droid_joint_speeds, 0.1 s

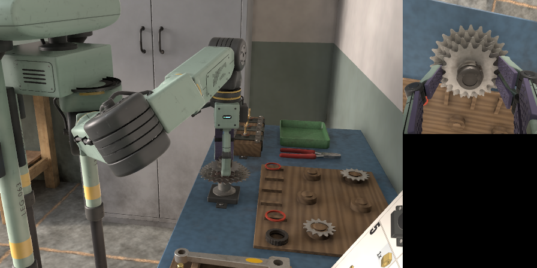R joints 53 104 -63 136 -61 97 -111, 503 96 83, 0 0 -100, -32 95 0, 75. Torso joints 572. Base. Camera 733 -738 459, -31 89 -34, 95 32 0

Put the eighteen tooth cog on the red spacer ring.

[0.01, -0.01, -0.01, 0.01, -0.01, -0.01, 0.00, 0.26, 0.000, 0.000, 0.000, 0.00]
